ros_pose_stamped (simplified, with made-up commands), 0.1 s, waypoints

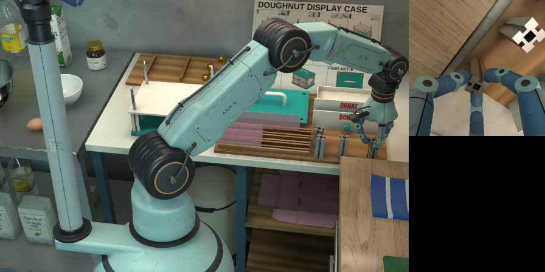R 363 -507 78, 0 0 -100, 99 15 0, 23, tips 0 -18 146, 18 10 147, -17 9 147. Base. Camera -945 -283 1088, 77 15 -61, 17 -99 -3
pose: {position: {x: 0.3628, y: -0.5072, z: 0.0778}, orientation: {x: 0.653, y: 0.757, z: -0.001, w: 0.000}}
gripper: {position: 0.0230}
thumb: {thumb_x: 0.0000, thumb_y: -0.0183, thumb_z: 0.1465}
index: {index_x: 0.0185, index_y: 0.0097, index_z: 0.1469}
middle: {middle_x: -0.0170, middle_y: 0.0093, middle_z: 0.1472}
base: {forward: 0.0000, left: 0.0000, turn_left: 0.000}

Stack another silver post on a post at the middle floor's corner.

pose: {position: {x: 0.3630, y: -0.5073, z: 0.0788}, orientation: {x: 0.655, y: 0.755, z: 0.002, w: 0.001}}
gripper: {position: 0.0035}
thumb: {thumb_x: 0.0000, thumb_y: -0.0024, thumb_z: 0.1387}
index: {index_x: -0.0043, index_y: -0.0009, index_z: 0.1329}
middle: {middle_x: 0.0068, middle_y: -0.0018, middle_z: 0.1329}
base: {forward: -0.0002, left: 0.0000, turn_left: 0.000}
